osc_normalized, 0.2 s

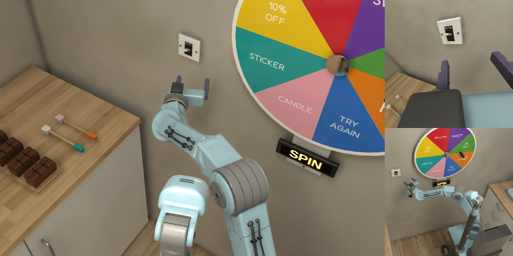R 502 542 1242, 90 43 0, 43 -90 0, 72. Camera -296 26 2051, 59 35 -73, 53 -85 3

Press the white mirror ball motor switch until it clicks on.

done
